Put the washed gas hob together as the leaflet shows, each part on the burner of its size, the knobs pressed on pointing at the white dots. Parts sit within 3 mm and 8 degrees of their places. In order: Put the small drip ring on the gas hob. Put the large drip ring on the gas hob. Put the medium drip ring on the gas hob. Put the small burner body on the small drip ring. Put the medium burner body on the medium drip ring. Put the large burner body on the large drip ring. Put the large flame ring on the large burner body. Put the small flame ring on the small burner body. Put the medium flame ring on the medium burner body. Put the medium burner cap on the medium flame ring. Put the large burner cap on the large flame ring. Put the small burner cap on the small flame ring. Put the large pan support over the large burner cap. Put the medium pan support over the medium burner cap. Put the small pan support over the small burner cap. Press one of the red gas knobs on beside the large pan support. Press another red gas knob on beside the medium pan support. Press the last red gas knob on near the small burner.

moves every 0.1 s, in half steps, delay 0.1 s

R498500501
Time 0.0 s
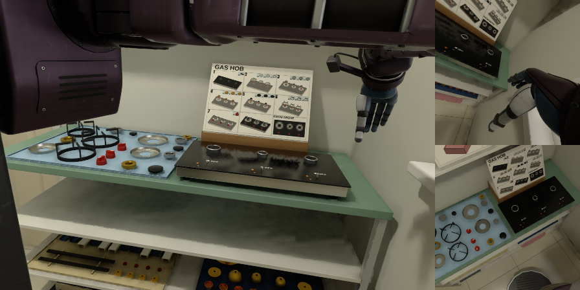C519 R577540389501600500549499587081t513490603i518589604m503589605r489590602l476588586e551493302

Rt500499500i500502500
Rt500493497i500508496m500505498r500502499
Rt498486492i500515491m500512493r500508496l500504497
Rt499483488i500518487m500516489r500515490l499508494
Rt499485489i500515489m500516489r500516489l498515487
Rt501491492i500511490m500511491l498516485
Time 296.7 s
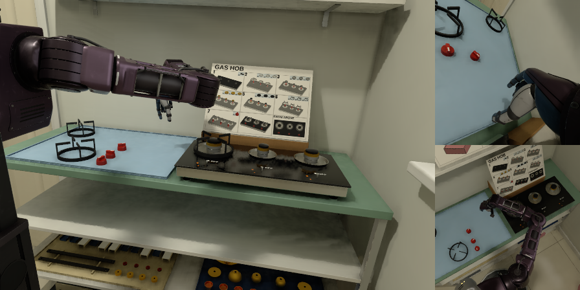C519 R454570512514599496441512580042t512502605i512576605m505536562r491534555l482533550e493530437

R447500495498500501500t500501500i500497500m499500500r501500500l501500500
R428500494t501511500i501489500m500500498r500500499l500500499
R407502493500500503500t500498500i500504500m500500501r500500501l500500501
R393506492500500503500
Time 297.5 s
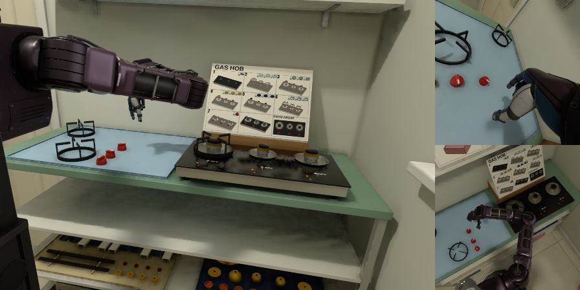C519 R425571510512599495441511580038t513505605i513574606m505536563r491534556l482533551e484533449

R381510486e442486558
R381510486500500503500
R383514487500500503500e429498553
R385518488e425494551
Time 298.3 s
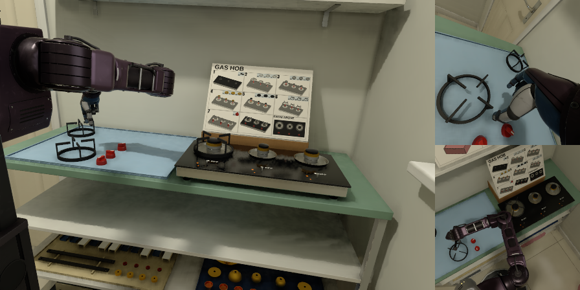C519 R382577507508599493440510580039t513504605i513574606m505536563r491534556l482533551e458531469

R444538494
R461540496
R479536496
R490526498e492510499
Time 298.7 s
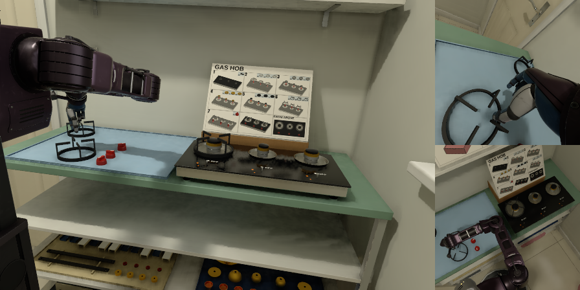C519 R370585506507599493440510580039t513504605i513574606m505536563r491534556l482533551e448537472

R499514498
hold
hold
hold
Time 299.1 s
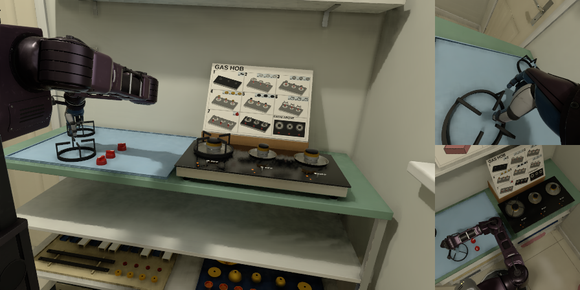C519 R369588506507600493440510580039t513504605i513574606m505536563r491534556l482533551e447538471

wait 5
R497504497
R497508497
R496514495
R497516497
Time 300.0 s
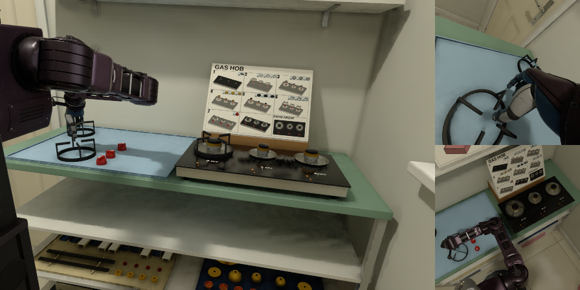C519 R369589506507600493440510580039t513504605i513574606m505536563r491534556l482533551e447539471

R497516497
R499516498
R499514498
R497512497
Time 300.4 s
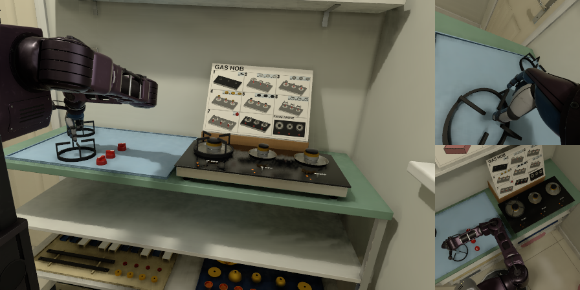C519 R369593505507600493440510580039t513504605i513574606m505536563r491534556l482533551e446541471

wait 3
Rt500502500i500496500
hold
hold
Rt500502500i500496500
Ri500496500
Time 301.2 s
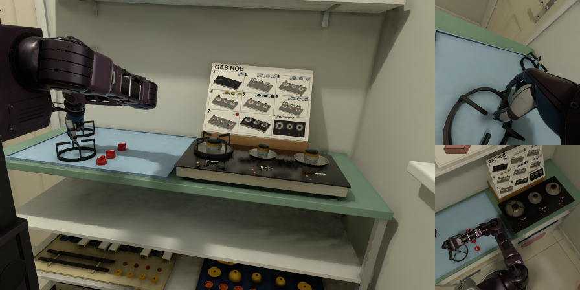C519 R368594505507600493440510580034t513506605i513570606m505536563r491534556l482533551e446542471

Ri500496500
Rt500502500i500501500
hold
Rt500502500
Rt500503500
hold
Rt500503500
Ri500497500l500500499
Rt500510499i501489499m500500498r500500498l500500498
Rt501518497i502481497m500500497
Rt501523495i502477495r500500497l501500498
Rm500500497l501501498
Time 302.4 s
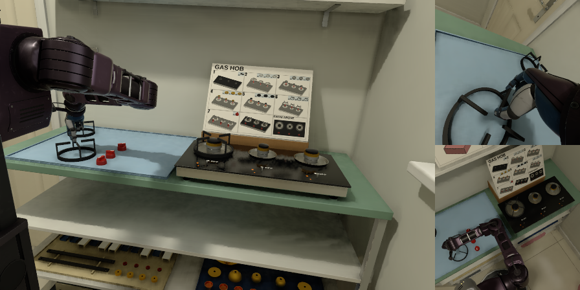C519 R369594505507600493440510580027t513512605i513567605m505537560r491534554l482533549e446542471

Rt501526494i502475494m500500497r500500498
Rt502525494r500500498l500500498
Rm500500497r500500498l500500498
Rr500500498
hold
R499498498m500500498r500501498l500500498
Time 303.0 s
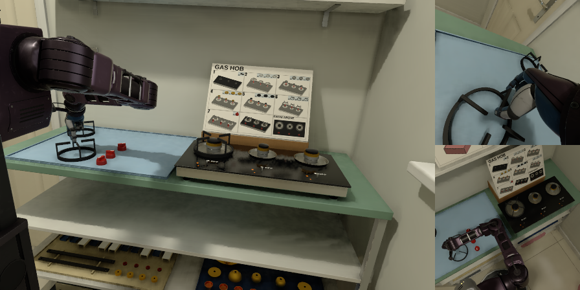C519 R368594505507600493440510580027t513512605i512567605m505537556r492534550l482534545e446542470

R499496498
R499494498
R499490498m500501499r500501498l500501499
R497488500
R497486500
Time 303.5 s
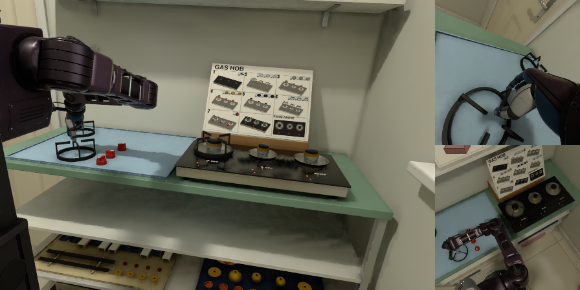C519 R369593505507600493440510580027t513512605i512567605m505537554r492535548l482534544e446541471

R499488498
R499488498
hold
hold
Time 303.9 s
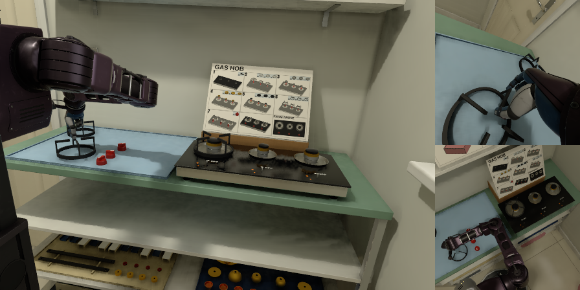C519 R369591505507600493440509580027t513512605i512567605m505538553r492535547l482535543e446540471

hold
R499488498t500525494m500500499r500501499
R499478498
R502464499
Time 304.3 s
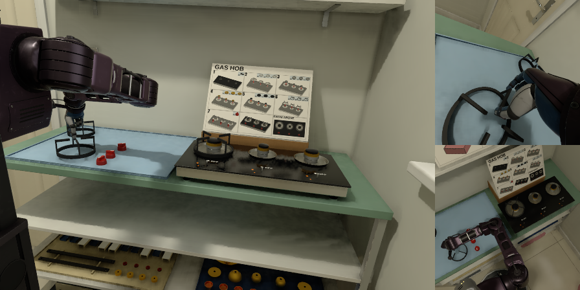C519 R369591505507600493440510580027t513512605i512567605m505538553r492536547l482535543e446540471

R504456499e505470503
R512444498499502498500
R520438499e519446505
R535436502500506500500e534436503
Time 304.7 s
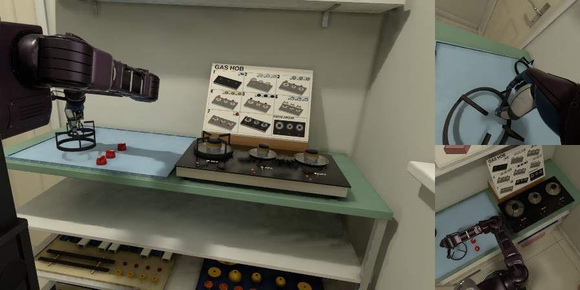C519 R370583506507600493441510580027t512512605i512567605m505538552r492536547l482535543e448535472

R552436507500508500500
R576442511500512500500e561450483
R591450511499514498500e569444474
R603460509499516498500
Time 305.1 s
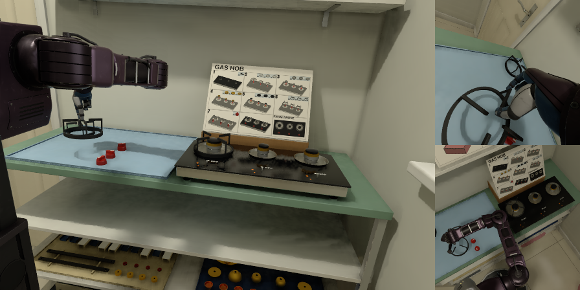C519 R379571507506600493445509583027t512512605i512567605m505538552r492536547l482535543e456525471

R604466508499518498500e575462459
R606476507499520498500
R603478503499522498500
R602482505499524498500
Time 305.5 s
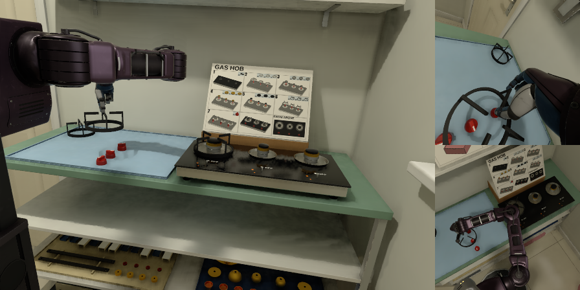C519 R399565509506600492455510589027t512512605i512567605m505538552r492536547l482535543e471517463

R605484505499524498500
R605486505500524500500
R605488502500526500500e553490444
R605490499499528498500
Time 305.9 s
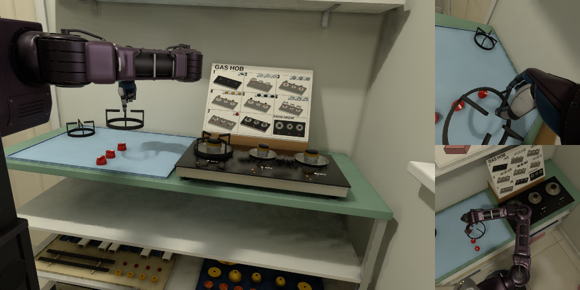C519 R420562510504600491469510595027t512512605i512567605m505538552r492536547l482535543e483516453

R608490497499528498500
R609492494499528498500
R608494490500528497500
R603496491500528497500
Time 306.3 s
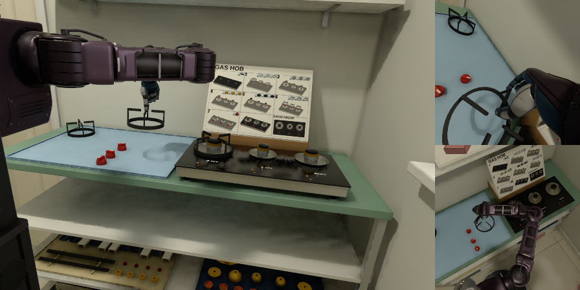C519 R441561511502599490487510599027t512512605i512567605m505538552r492536547l482535543e491515442

R599496492500528500500
R590496494500526500500
R583496491499524498500
R575496493499522498500
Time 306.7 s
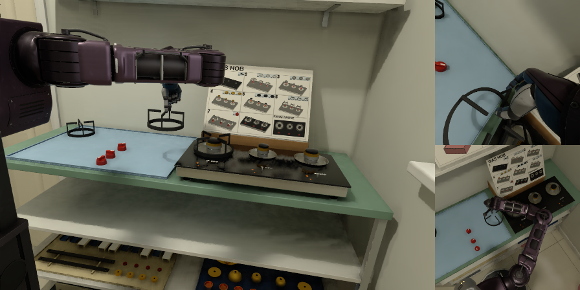C519 R460561509501600490505510599027t512512605i512567605m505538552r492536547l482535543e497516432

R567494494499520498500
R560494495500518500500
R553494495502516499500
R546496496502514499500
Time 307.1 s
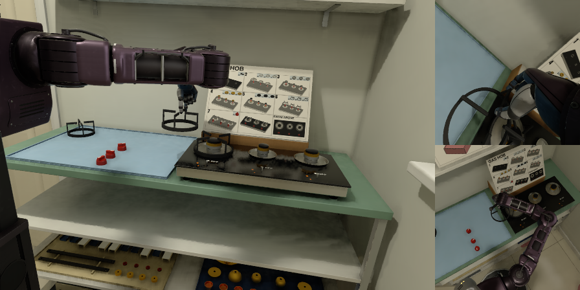C519 R475560509500599490519510598027t512512605i512567605m505538552r492536547l482535543e499516427

R539498497499512498500
R529498497499510498500
R520498496500508500500
R510496497
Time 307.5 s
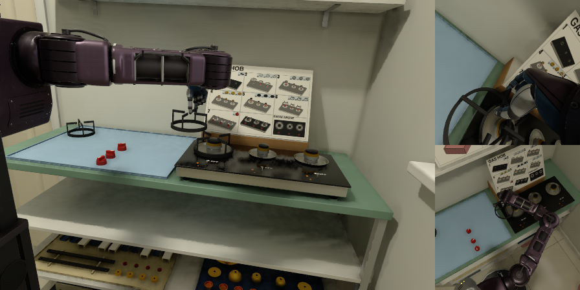C519 R483560508499599490527510596027t512512605i512567605m505538552r492536547l482535543e500516425

R503496497500502500500
hold
R497498500
hold
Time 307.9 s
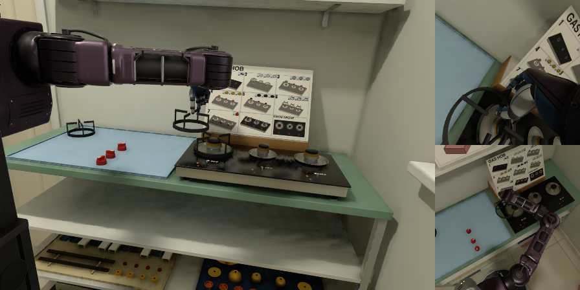C519 R485560508499600491529509595027t512512605i512567605m505538552r492536547l482535543e500516424

hold
B500499500
B500495500
B499486500
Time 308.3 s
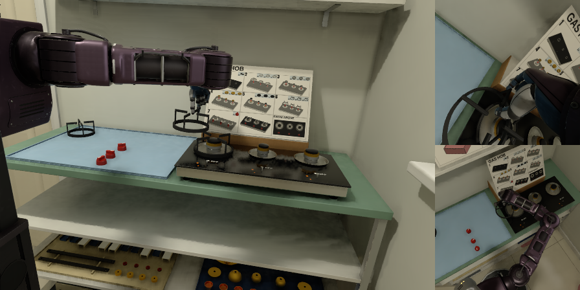C519 R485560508499600491529509595027t512512605i512567605m505538552r492536547l482535543e500516424

B498475500
B498465499
Re501494502 B497456499
B497450499
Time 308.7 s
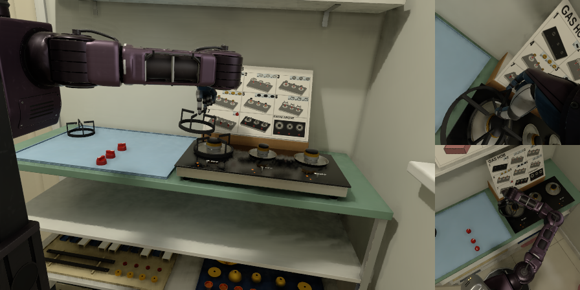C519 R493560506499600490529509595027t512512605i512567605m505538552r492536547l482535543e509516422

B496445500
B496443499
B496443499
B497443499
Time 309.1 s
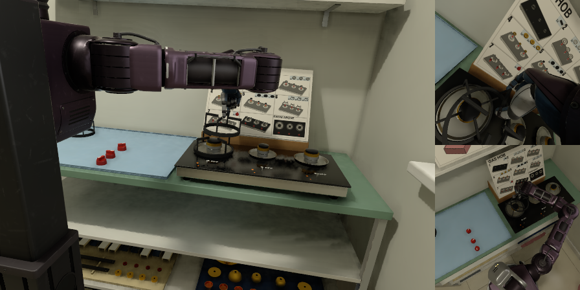C519 R516560501499600490529510595027t512512605i512567605m505538552r492536547l482535543e531515416

B497447500
B497452500
B497460500
B498468499
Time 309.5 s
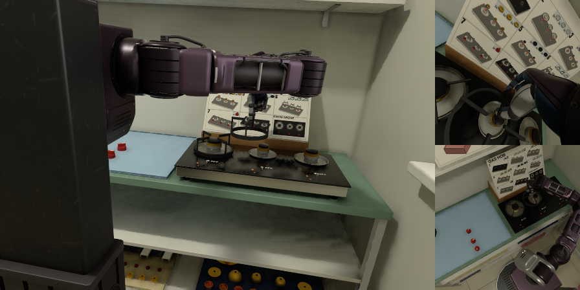C519 R538560495499600490529510595027t512512605i512567605m505538552r492536547l482535543e553515411

B499478499
B499489500
hold
hold
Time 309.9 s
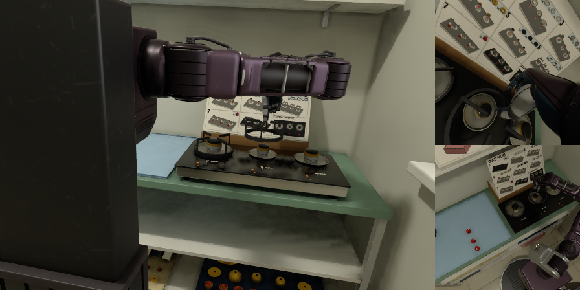C519 R548560493499600491529509595027t512512605i512567605m505538552r492536547l482535543e562515409

hold
hold
hold
R506498498500502500500
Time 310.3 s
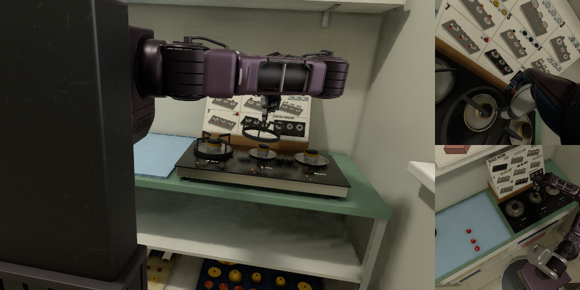C519 R547560493499600491529509595027t512512605i512567605m505538552r492536547l482535543e562515409

R510496497499506498500
R520498496499510498500t503525494
R530498496499512498500
R540500496499514498500
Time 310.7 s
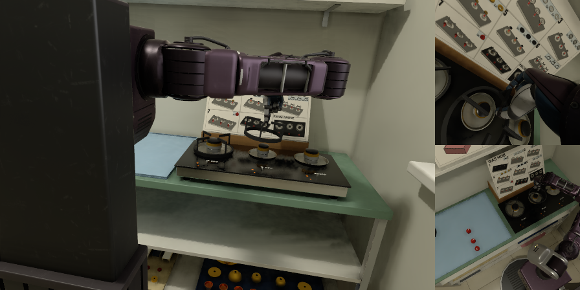C519 R550560493499600490532510594027t512512605i512567605m505538552r492536547l482535543e562515408

R549502496499516498500
R557502494499520498500
R563500492497524497500
R569500490499526496500
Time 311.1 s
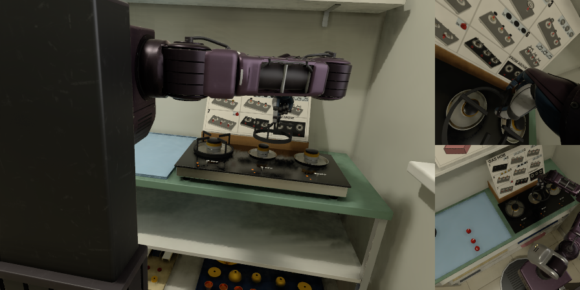C519 R559561492498599490542510590027t513512605i512567605m505538552r492536547l482535543e563516407

R574502489499528496500
R579504490497530497500
R579504490497530497500
R576506489497528497500
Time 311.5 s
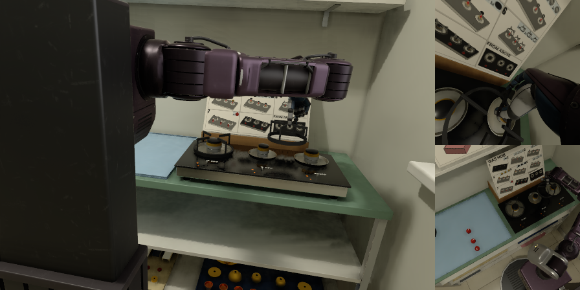C519 R574562491498599489558510581027t513512605i512567605m505538552r492536547l482535543e563516407

R572508490497526497500
R566512493497524497500e494498518
R559516493497524497500t500525494
R549522496497520497500
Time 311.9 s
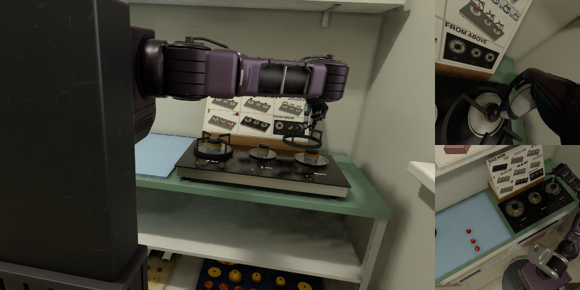C519 R589564489498599487571510569027t513512605i512567605m505538552r492536547l482535543e562517409

R539528497499516498500
R529532497499510498500
R517532496499508498500
R509530495
